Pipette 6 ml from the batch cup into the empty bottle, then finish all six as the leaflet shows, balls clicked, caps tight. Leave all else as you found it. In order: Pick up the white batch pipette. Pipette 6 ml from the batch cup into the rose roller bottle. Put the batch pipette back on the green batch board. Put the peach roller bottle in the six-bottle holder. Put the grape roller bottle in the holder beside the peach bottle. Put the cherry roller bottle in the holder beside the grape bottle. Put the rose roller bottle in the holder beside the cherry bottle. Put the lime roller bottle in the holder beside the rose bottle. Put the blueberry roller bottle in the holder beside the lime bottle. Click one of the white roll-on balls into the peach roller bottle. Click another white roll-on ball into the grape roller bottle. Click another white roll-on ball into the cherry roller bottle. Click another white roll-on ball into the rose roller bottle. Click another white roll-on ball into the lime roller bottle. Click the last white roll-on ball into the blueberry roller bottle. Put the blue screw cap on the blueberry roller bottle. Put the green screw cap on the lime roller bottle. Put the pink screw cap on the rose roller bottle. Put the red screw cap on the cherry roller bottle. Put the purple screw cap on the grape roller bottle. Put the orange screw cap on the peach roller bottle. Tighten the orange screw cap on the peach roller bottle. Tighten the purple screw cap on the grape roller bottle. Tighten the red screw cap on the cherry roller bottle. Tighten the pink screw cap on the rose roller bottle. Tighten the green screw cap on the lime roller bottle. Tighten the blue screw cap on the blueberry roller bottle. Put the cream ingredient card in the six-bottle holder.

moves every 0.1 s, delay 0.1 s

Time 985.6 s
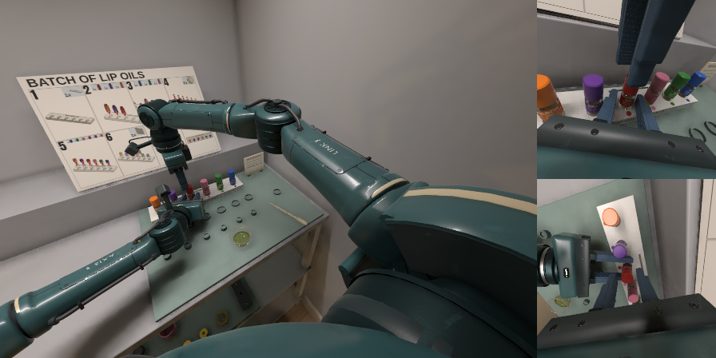C538 R436589357500600498437501578033e508532333 L441601359485531594599500516032e405571247 E463538

R502512501500452500500
R500511501500462500479 L500500500500500500481
R500508500500478500500
hold
hold
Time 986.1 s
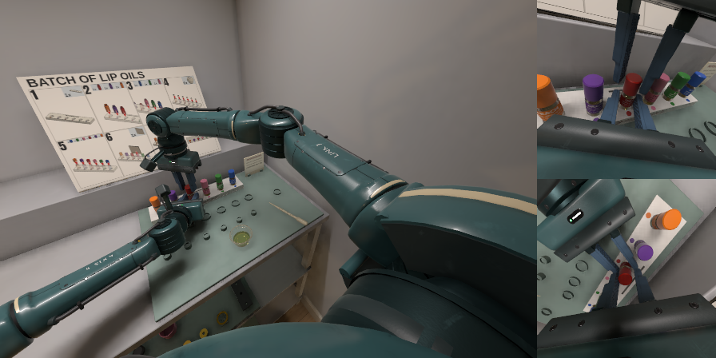C538 R438594357501600498401501514023e510535334 L441601359485531594599500516022e405571246 E463538

R500500500500504500500
R500500500500521500500 L500500500
R500500500500539500500 L500500500500500500490
R500500500500549500500e499498500
R500500500500551500500
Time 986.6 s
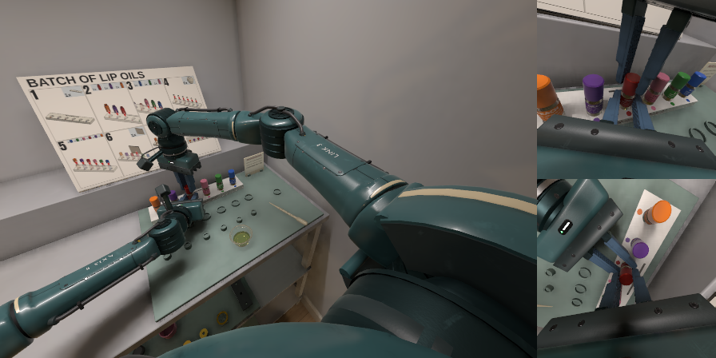C538 R438594358500600498408501540021e510535334 L441601359485531594599500516021e405571246 E463538

R500500500500551500500
R500500500500551500500e500496499
R500499501500551500500
R500499501500551500500
R500499500500551500500
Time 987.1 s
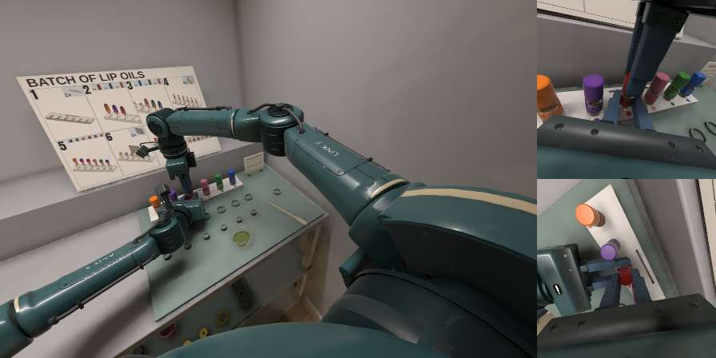C538 R438594358499600499477501597021e509534334 L441601359485532594599500516021e405571247 E463538

R501500500500552500500e501497500
R500500500500552500500
R500499500500552500500
R500500501500552501500
R500500501500551501500e501496500
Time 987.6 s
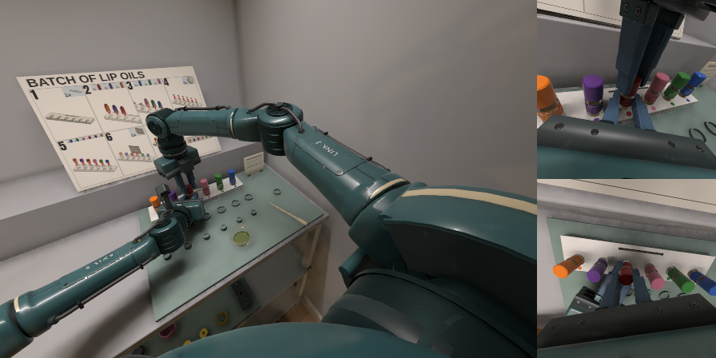C538 R439594358499600500564501577021e509533334 L441601359485532594599500516021e405571247 E463538

R500500501500552500500
R500500500500549500500
R500500500500531500500
hold
R500500500500503500500
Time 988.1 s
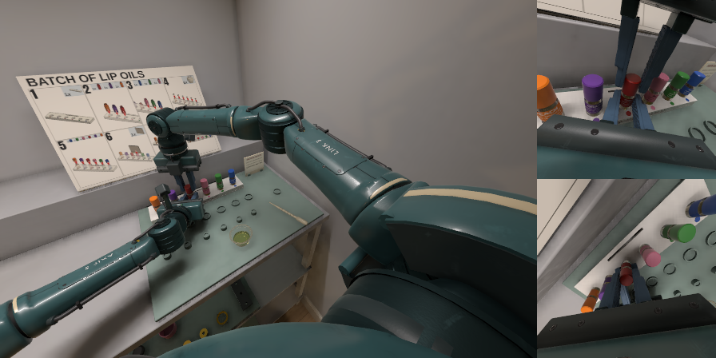C538 R439594358499600502600501507021e509532334 L441601359486531594599500515021e405571246 E463538

hold
hold
R500500500500501500515 L499500500500498500515
R500500500500501500513 L499500500500498500511
hold
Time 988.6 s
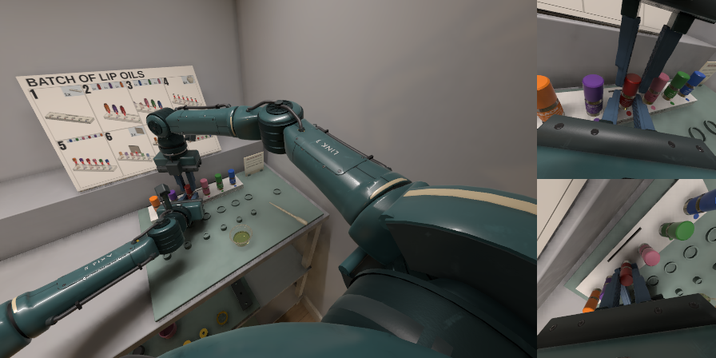C538 R439594358499600502600501505023e509532334 L441601359485531594599500516027e405571246 E463538

hold
R500499500500498500500 L501500498
R500495500500486500500 L502497487
R500490500500472500500 L504493475
R500487501500458500500e501492499 L512491473
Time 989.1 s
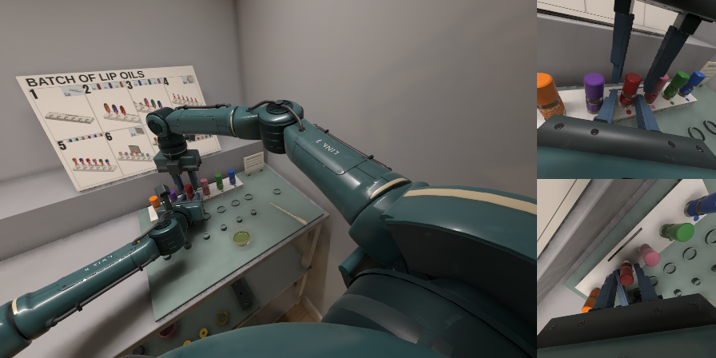C538 R439593358499600501599501512034e509532334 L442600357484531594599500517032e404571245 E463538

R502487502500450500500 L521491481
R505492505500446500500 L526496502
R509497507500444500500 L524501522
R511500508500444500500 L513505534
R512500507500444500500e511499505 L501506535
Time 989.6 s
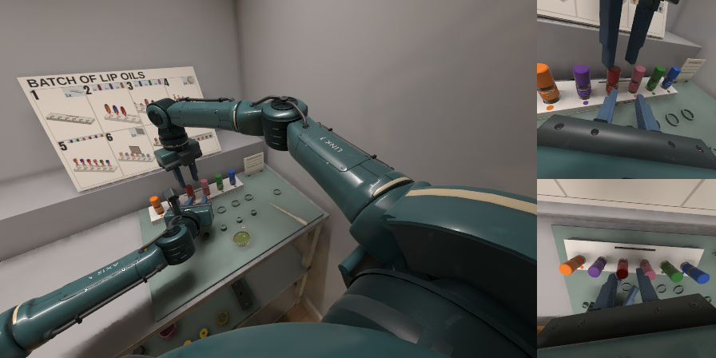C538 R440588360498600500553501585034e512531335 L451598353484531594599500517032e406572247 E463538

R511500507500444499500e509498503 L496506529
R510500508500444499500e507501503 L496504521
R510501508500444500500e509502504 L498502511
R510502507500444500500
R508505505500444500500
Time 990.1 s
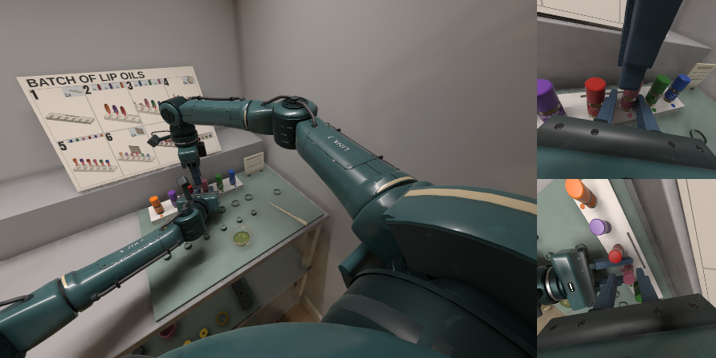C538 R446589364499600498457501590034e517531337 L451600366484531594599500517032e415571254 E463538

R505509502500446500500
R503512501500452500500e502506502
R502512500500463500479e501504501 L500500501500500500481
R500507500500479500500 Le499497500
R500502500500492500500
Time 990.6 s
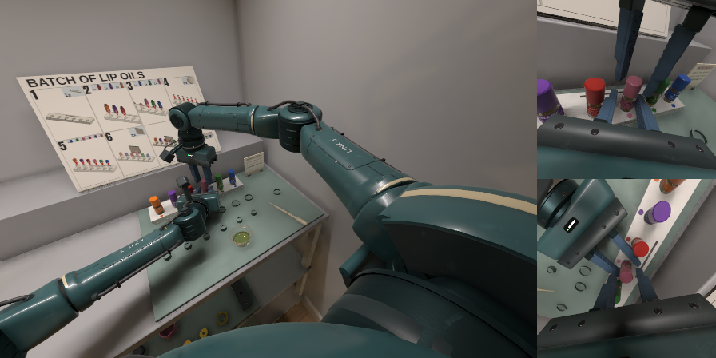C538 R448593365501600498403501524029e519534338 L451600366484531594599500517032e414571254 E463538

R500500500
R500501500500504500500
R500501500500521500500
R500501500500539500500
R500501500500549500500
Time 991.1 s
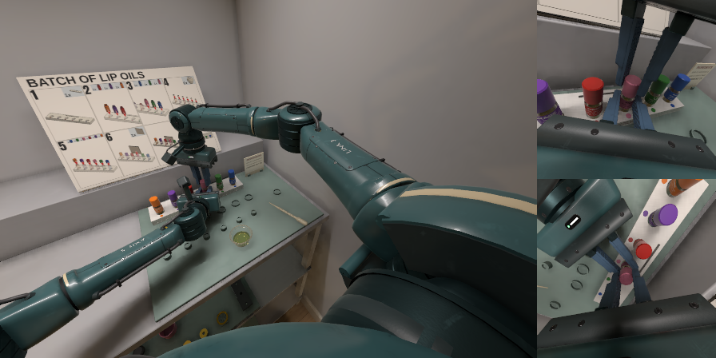C538 R448594365501600498404501528021e519535338 L451601366484531594599500516022e415571255 E463538

R500501500500551500500
R500501500500551500500e499497500
R500501500500552500500
R500500500500551499500
R501500501500551499500
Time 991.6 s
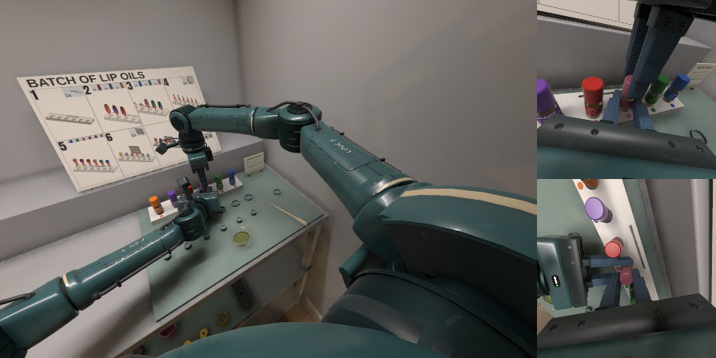C538 R448594365499600498464501593021e519534338 L451601366484532594599500516022e415571255 E463538

R501500501501551500500e501495500
R501500501501551500500
R501500501500552499500
R500501501500552499500
R500501501501552499500e499498499
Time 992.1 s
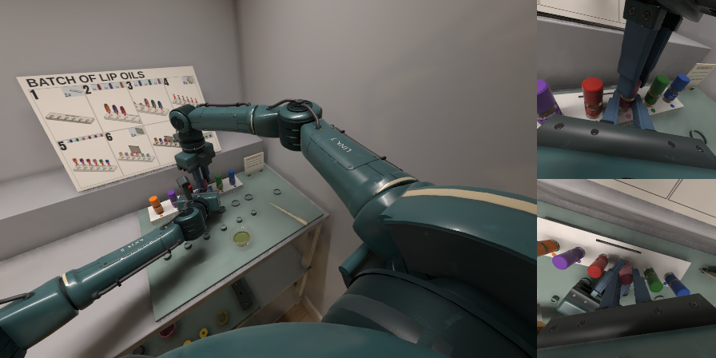C538 R449594365498600499552502585021e519533338 L451600366485532594599500516022e415571255 E463538

R501501501501552499500
R501501501500552500500e500497500
R501501501500549500500 L499500499
R501501500500531500500
R501501500500513500500 L498499500500499500500
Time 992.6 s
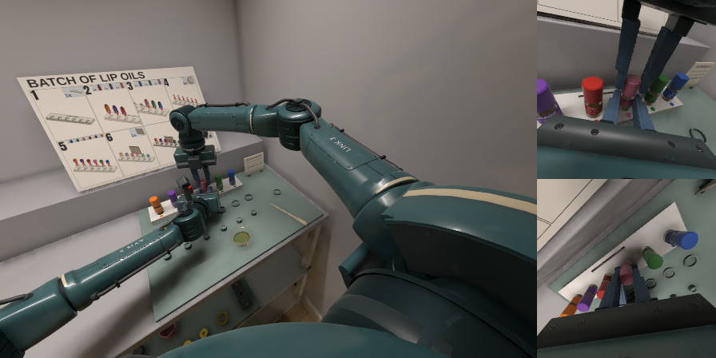C538 R449594365499600501599501512022e518533338 L451601366485531594599501515022e414571254 E463538

L498499501
hold
hold
R501501500500501499500
hold
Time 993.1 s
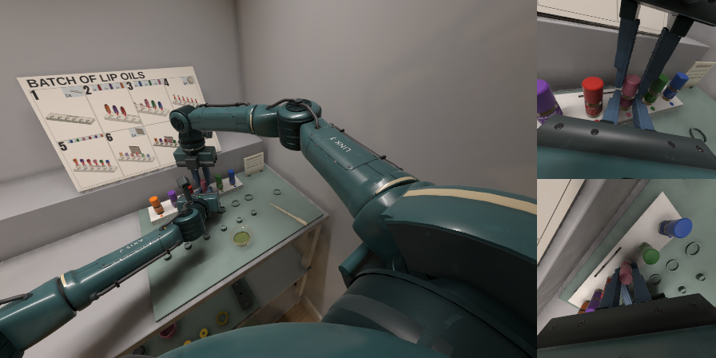C538 R449594365498600501600502502021e519533338 L451601366486532594599501515021e414571254 E463538

R501501500500501499514 L498499500500498500515
R501501500500501500513 L498499500500498500511
hold
hold
R500498500500497500500 L501500497
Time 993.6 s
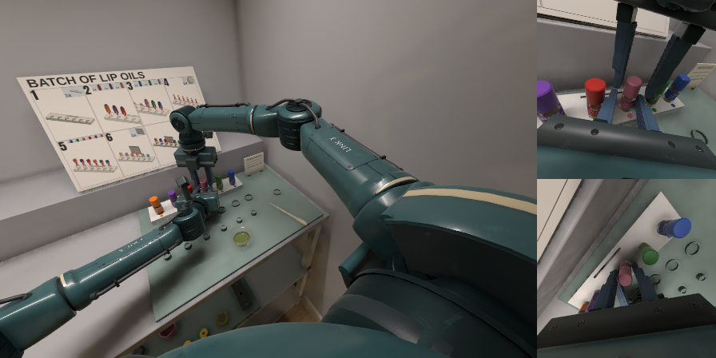C538 R449594365499600502600501500034e519533338 L451601366484532594599501516032e414571254 E463538

R500494500500485500500 L503497486
R500490500500470500500e500493499 L506494476
R500488500500457500500 L514492474
R501488502500449500500 L521494483
R505492505500446500500 L527498503
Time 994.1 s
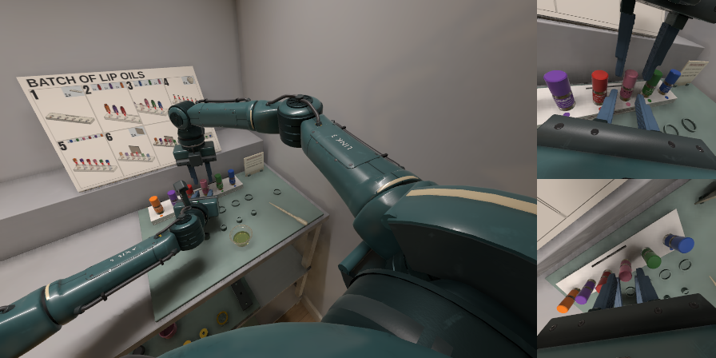C538 R449591365498600501593501538034e519531338 L454598358484532594599501517032e410571251 E463538

R509496507500445500500e508498502 L526503521
R511499507500444500500 L514506531
R511499507500444500500 L502508532
R510501507500445499500 L496507527
R511501508500445500500e507501503 L497505520
